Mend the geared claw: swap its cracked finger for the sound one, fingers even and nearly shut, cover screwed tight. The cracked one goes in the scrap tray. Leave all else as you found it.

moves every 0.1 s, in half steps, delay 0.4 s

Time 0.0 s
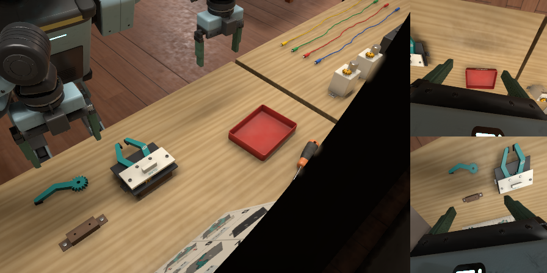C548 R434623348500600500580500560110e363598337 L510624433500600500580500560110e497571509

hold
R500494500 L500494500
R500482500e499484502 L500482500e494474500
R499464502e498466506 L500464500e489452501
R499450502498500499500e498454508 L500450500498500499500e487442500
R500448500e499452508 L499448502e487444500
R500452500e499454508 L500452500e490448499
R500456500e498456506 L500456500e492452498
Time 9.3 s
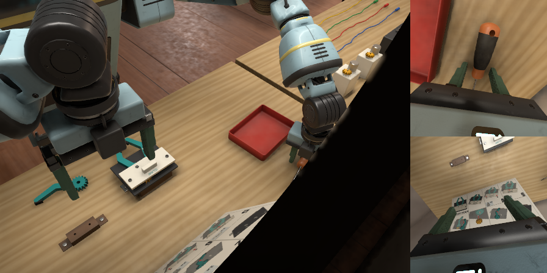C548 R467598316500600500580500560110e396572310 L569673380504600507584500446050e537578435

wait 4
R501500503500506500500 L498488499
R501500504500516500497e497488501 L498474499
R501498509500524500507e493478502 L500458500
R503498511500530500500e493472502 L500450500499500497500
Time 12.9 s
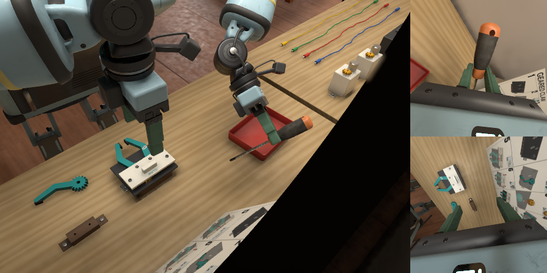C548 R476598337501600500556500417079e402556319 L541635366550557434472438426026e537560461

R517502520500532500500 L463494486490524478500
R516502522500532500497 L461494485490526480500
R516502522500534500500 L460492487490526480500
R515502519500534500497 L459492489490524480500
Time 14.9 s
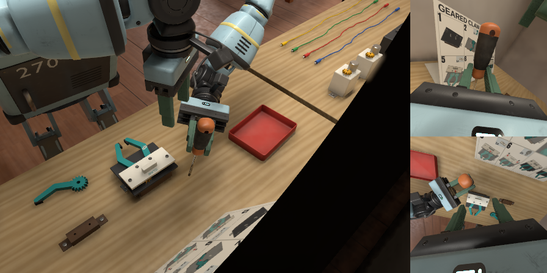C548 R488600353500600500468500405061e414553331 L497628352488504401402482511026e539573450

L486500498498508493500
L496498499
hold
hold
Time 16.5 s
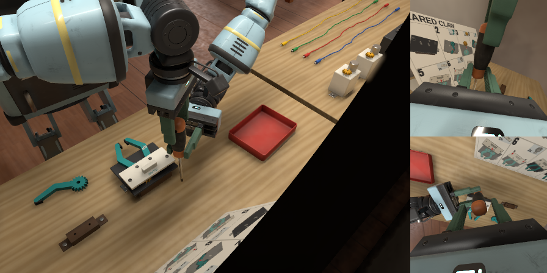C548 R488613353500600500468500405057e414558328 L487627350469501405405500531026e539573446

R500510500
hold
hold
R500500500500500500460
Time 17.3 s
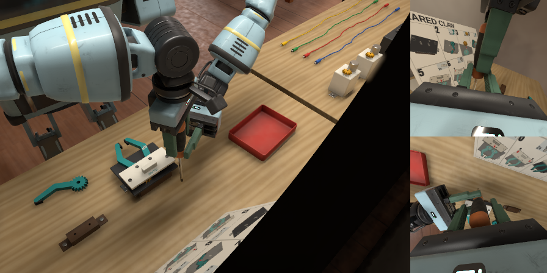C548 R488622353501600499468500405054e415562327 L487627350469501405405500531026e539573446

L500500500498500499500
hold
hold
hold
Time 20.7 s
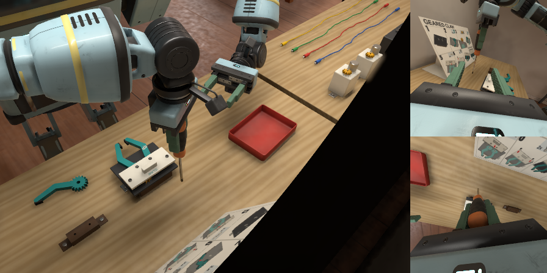C548 R488622353501600500468500405029e415562327 L507625390453501412412501547060e533561482

R485496535500534500500
R485498535499534502500
R485498533499532502500
R485496535500532500500
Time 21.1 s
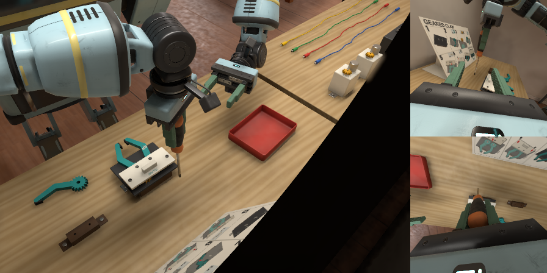C548 R487622356501600500459500409029e414561327 L507625390453500412412501547060e533561482

R483496534500534500500
R483496534502532501500
R485500533502530501500
R488504532500524500500
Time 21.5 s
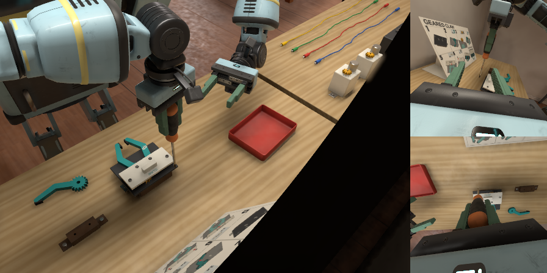C548 R483621364500600499435499424029e414558329 L507625390453500412412501547060e533561482

R488510525499514502500
R488512519
R489512513
R493510510
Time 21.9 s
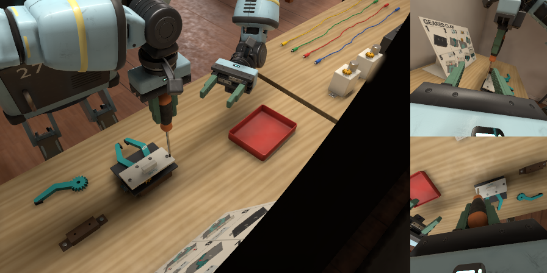C548 R479621371500600500419500441029e414555331 L507625390453500412412501547060e533561482

hold
hold
hold
R503502499
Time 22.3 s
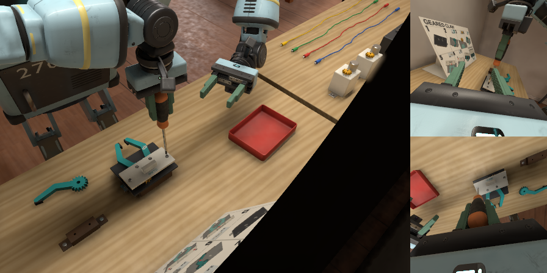C548 R477624375499600499417499444029e415554332 L507625390453501412412501547060e533561482

R504504499
R504506499
hold
R500504500
R500504500
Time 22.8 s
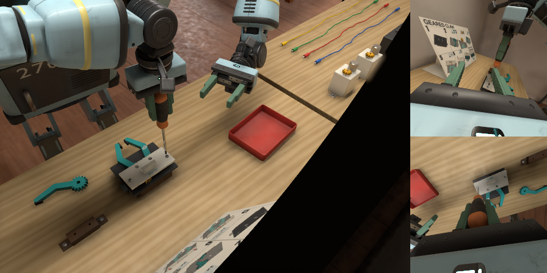C548 R477624375499600500417499444029e415555332 L507625390453500412412501547060e533561482

R500504500
R500504500
hold
R500502500
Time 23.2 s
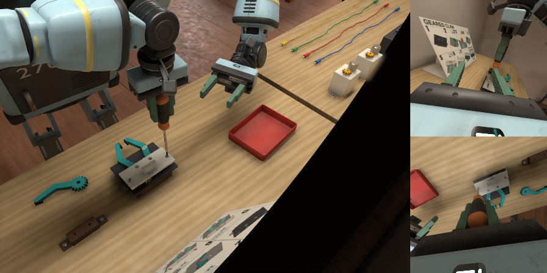C548 R478625375499600500417499444029e416555332 L507625390453500412412501547060e533561482

R500502500
hold
hold
R504502499
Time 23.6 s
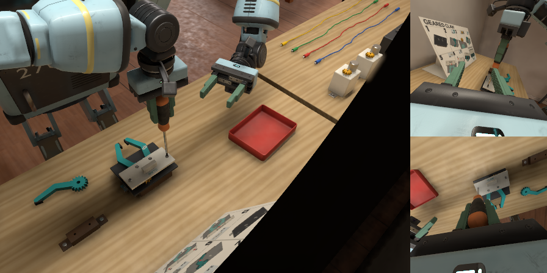C548 R477626375499600500417499444029e416556332 L507625390453500412412501547060e533561482

R502502501499500497500
R500502500
R502504501499498497500
R501504496501486498500
R501504498501470498500
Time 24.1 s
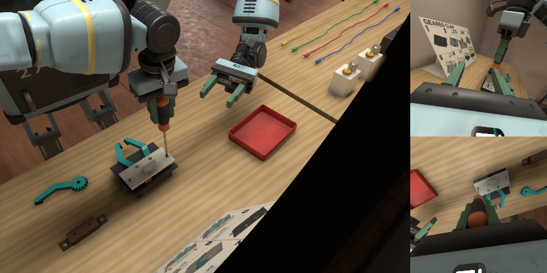C548 R478626375498600500417498444029e416556332 L507625390453501412412501547060e533561482

R501504496501452498500
R504504499498436499500
R504504499498430499500
R502504501499428497500
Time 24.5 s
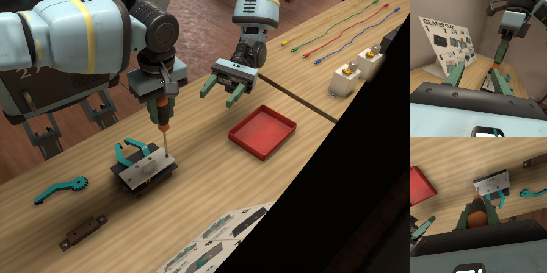C548 R477626375499600500421499438029e416556332 L507625390453500412412501547060e533561482

R503504499501430498500
R503504499501428498500
R503504499501428498500
R502504501501428498500
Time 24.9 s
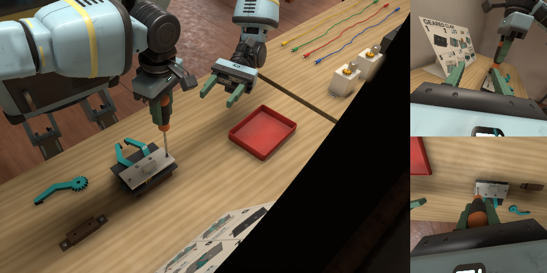C548 R478626375499600499457499410029e417559331 L507625390453500412412501547060e533561482

R502502501501430498500
R502502501501432498500
R504502501500442500500
R504502501500458500500
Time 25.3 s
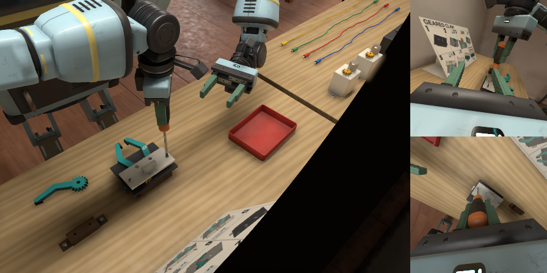C548 R478626375500600499508499400029e417562329 L507625390453501412412501547060e533561482

R500502500501478498500
hold
R500502500501498498500
hold
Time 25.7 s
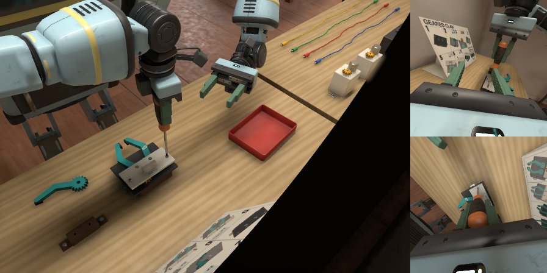C548 R478626376499600499551499414029e417565329 L507625390453501412412501547060e533561482

R502502501500496500500
R504502501500478500500
R500502500501456498500
R499502502501430498500
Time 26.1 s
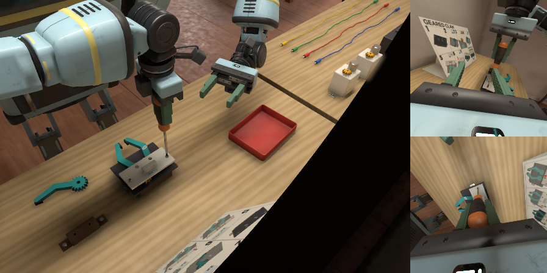C548 R478626375500600499556499417029e417566329 L507625390453501412412501547060e533561482

R503502503500408500500
R504504501502398501500e503512499
R502504501502398501500
R499504502501398498500
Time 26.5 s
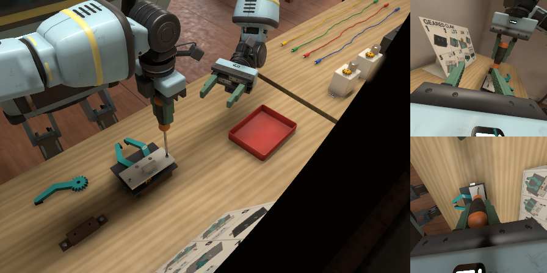C548 R478626376500600499568499427029e417566329 L507625390453500412412501547060e533561482

R499504502501396498500
R499504502500396500500
R500504500500396500500
R498506499500396500500
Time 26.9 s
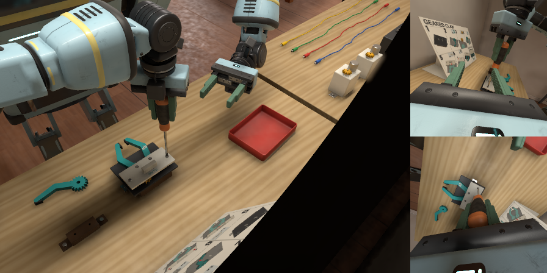C548 R478626376500600499600500498029e418569328 L507625390453501412412501547060e533561482

R498506499500396500500
R499506497500396500500
R501504498499398502500
R501504498499398502500
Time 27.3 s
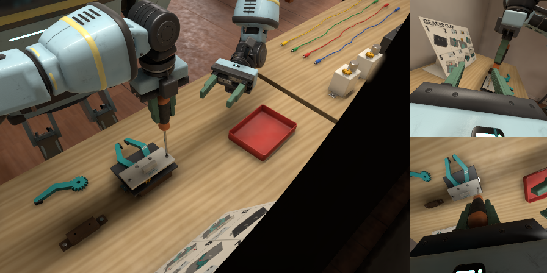C548 R478626376500600500574500568029e418572328 L507625390453500412412501547060e533561482

R498504499498400499500
R498504499498418499500
R499504496500440500500
R499504496500466500500
